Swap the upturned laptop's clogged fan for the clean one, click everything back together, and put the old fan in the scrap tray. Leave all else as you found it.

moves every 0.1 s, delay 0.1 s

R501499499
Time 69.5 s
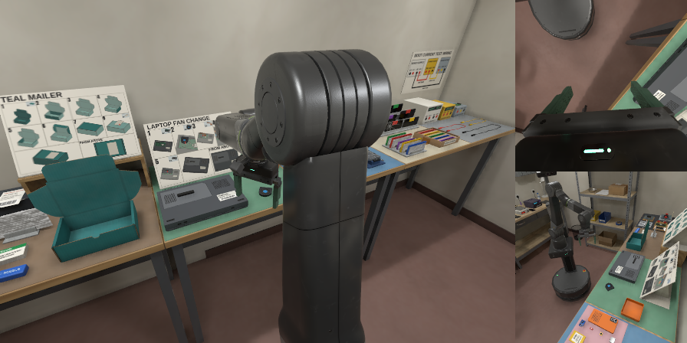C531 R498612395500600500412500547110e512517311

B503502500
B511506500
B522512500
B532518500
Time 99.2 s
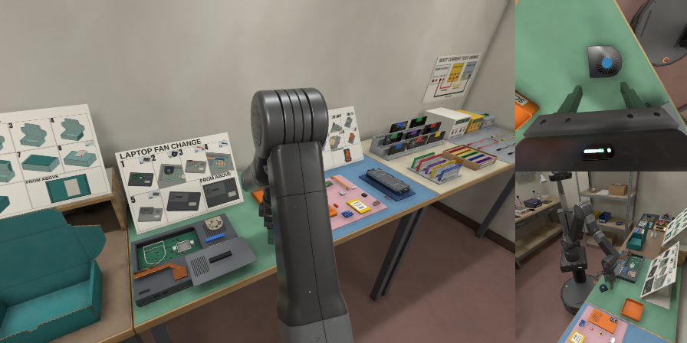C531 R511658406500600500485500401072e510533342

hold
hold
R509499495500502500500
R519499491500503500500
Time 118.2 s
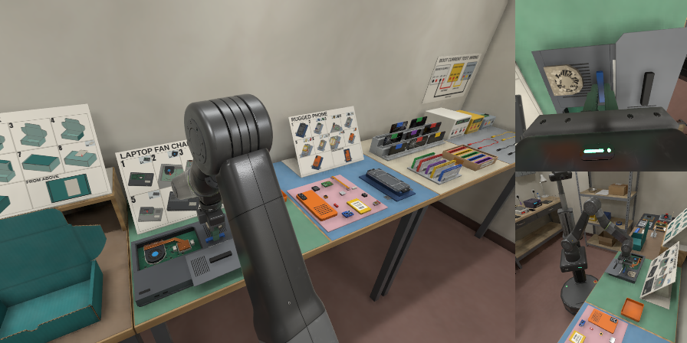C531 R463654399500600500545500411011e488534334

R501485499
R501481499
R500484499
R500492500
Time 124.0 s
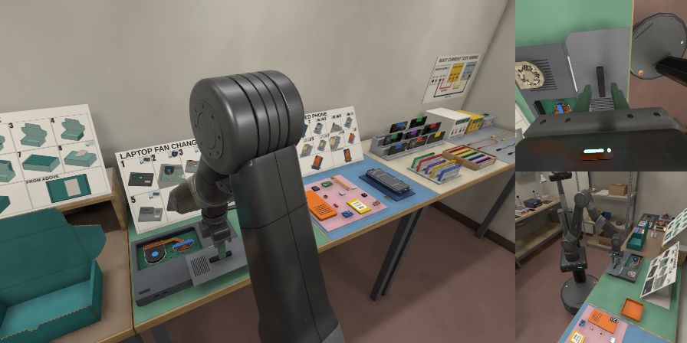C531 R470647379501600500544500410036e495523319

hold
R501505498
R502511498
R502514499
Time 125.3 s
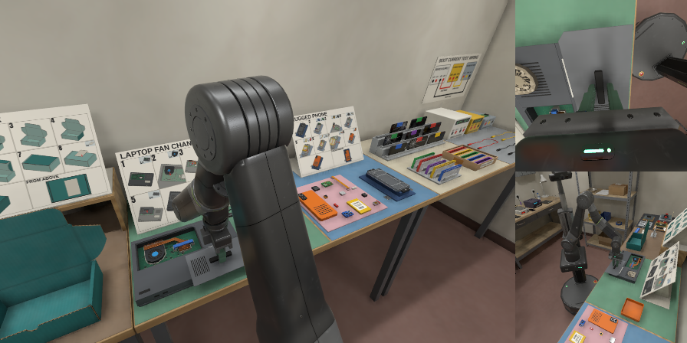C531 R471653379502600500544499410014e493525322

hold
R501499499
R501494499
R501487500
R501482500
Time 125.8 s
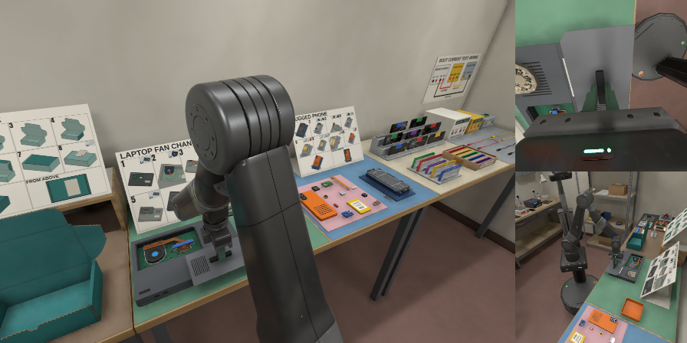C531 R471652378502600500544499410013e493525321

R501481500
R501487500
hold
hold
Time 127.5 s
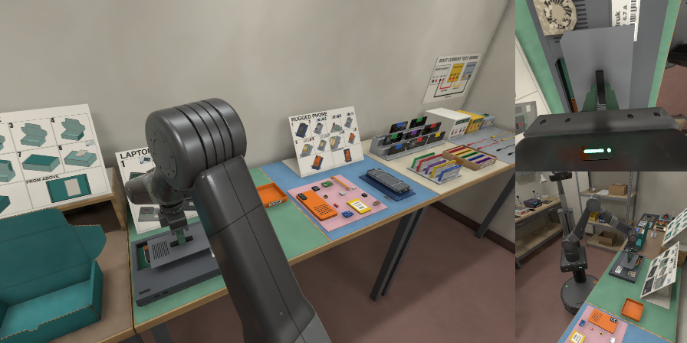C531 R437647389501600500545499411013e478534326

R481511505
R490513502
R496509500
hold
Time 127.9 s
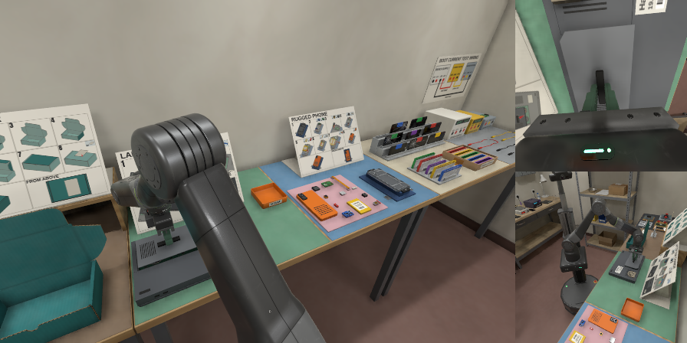C531 R427651392501600500545499411013e471540330

hold
hold
R501501499
R501503499500501501500
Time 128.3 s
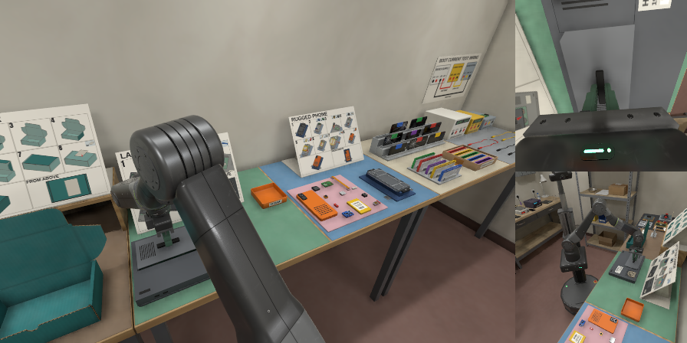C531 R427652392501600500545500410013e471541330

R501504499
R501503499
R501503499
R502504499
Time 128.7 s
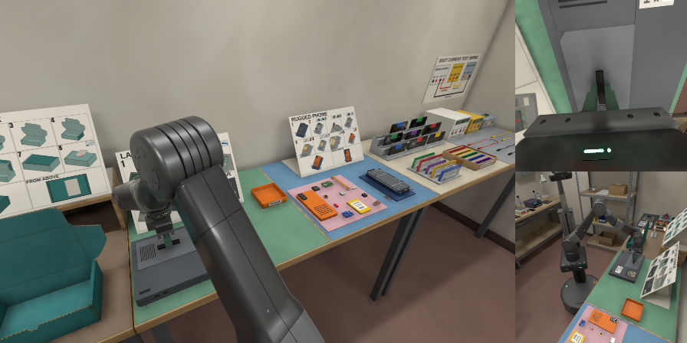C531 R427654392500600500544500410013e470541330

R502505499500500500500
R502506499
hold
R502505499
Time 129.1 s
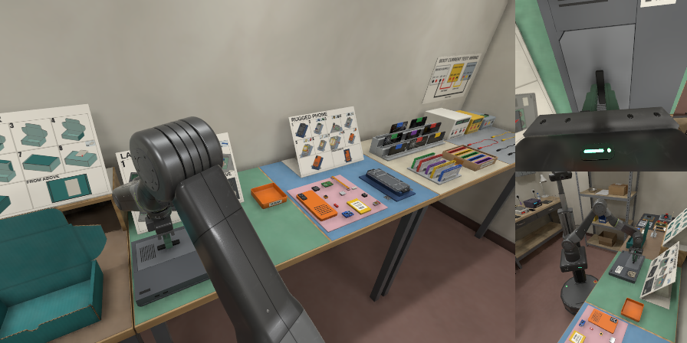C531 R427655392500600500544501410013e470541331

R502503500
R502501500
R502499500
R502498500
R502497499
hold
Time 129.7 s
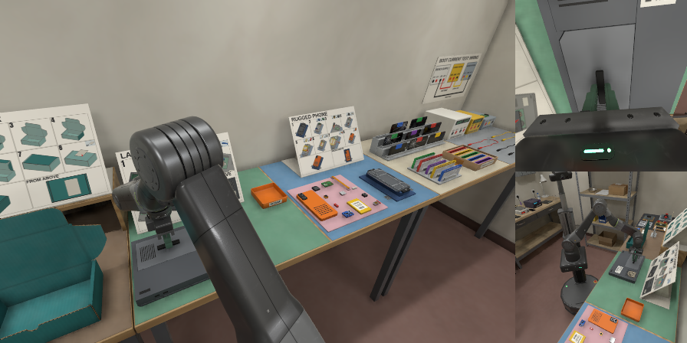C531 R427654392500600500544500410013e470541330

hold
R502497500500500500523
hold
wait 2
R501499499
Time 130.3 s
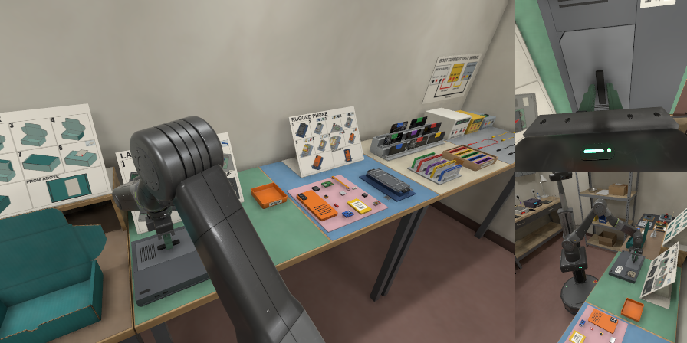C531 R427654392500600500544500410032e471541330

hold
R501495500
R503486502
R509481506
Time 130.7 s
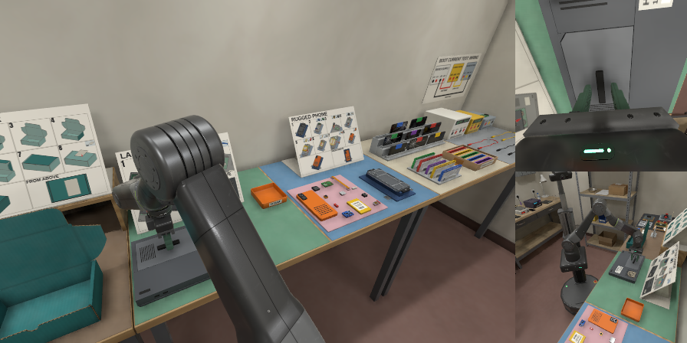C531 R427652392500600500544500410036e471541330

R517484511
R525491517500500500536
R532498523
R536501526
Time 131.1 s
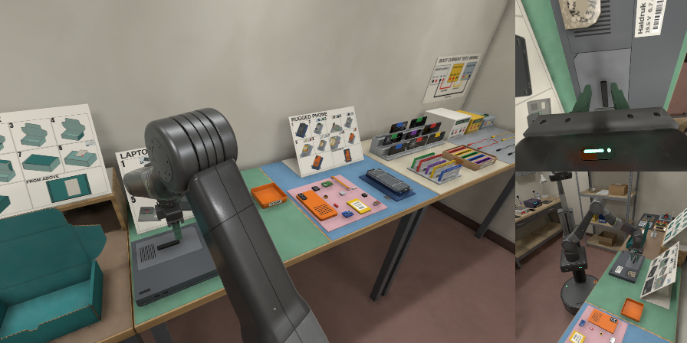C531 R435647398500600500544500410036e476538331

R538501527
R538501526
R538502525
R534502521
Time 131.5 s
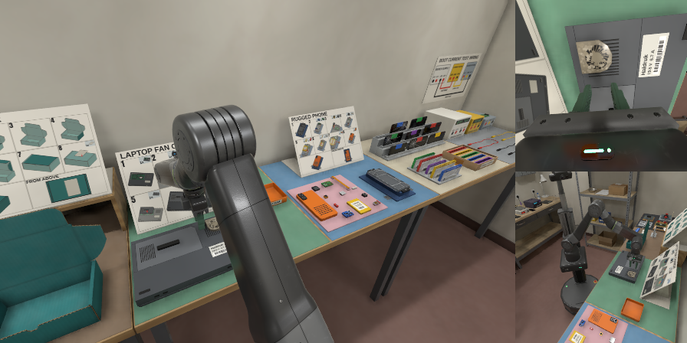C531 R452648410500600500544500410046e482539337

R527502516500500499500
R517501510
R507500503
hold
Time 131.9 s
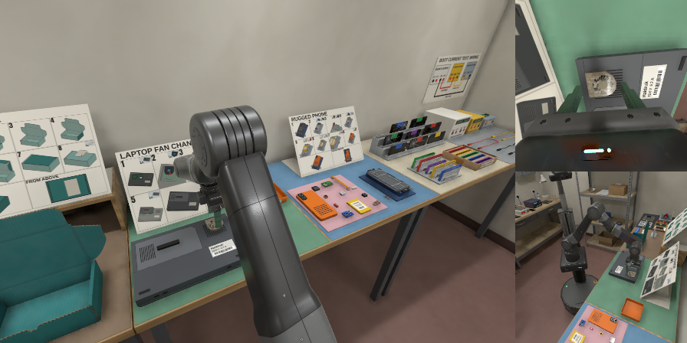C531 R461649416500600500544500410072e487540342

hold
hold
hold
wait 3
R500505499
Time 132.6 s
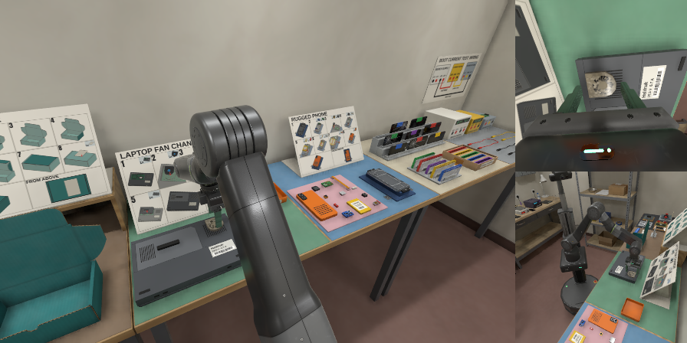C531 R461649416501600500544500410072e487540342

R500510498
R501512498
R501511499
R501507499
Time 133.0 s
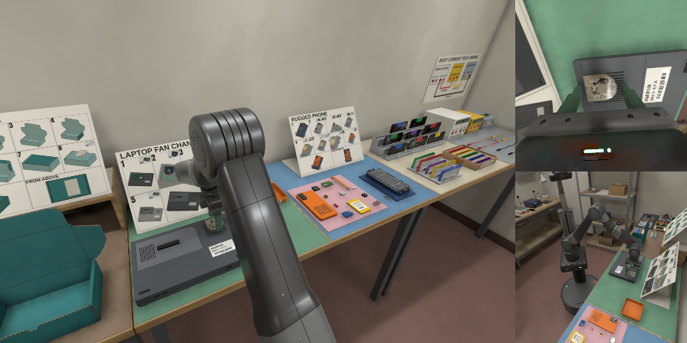C531 R461653416501600500544500410072e486541344

hold
hold
R501499499500499500460
R501499499500499500460
R500499499500500501460
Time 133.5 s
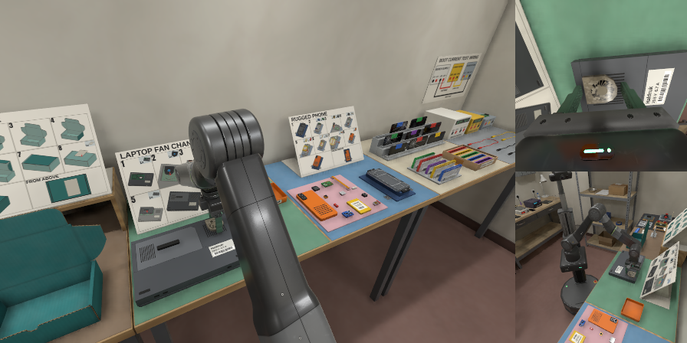C531 R462655416501600500545499411072e486542344

R500499499
R501499499501500500460
R501499499501500500490
R500498499500500500490
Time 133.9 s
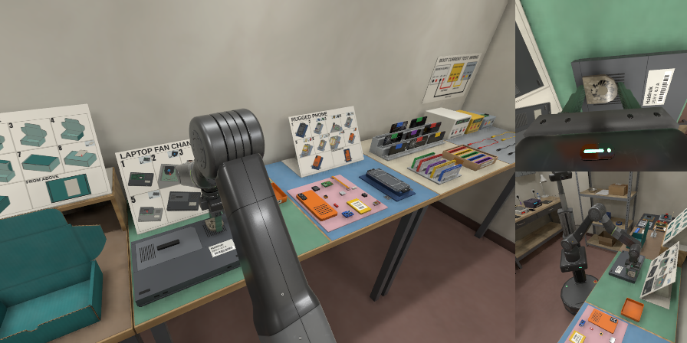C531 R462655416500600500545500411061e486542344

R500493499500500500490
R501487499500500500500
R501482499
R501481499
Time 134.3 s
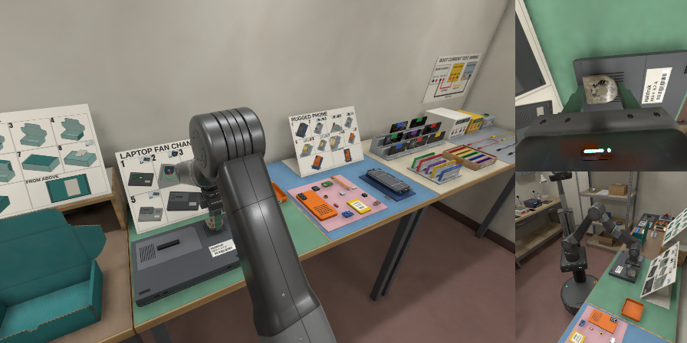C531 R462652416500600500545500411061e487541343

R500487499
hold
R501500499
hold
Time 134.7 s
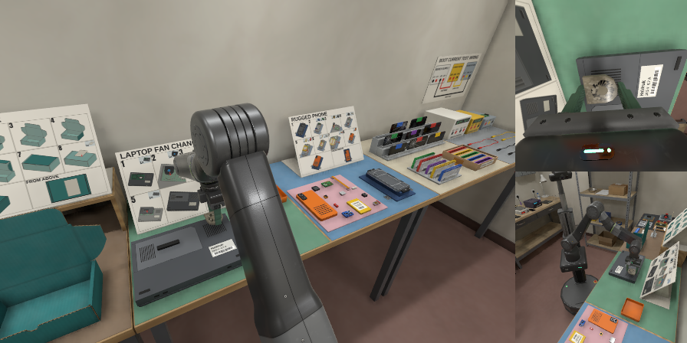C531 R462647416500600500545500411061e487539341

hold
hold
R509499508
R520499519
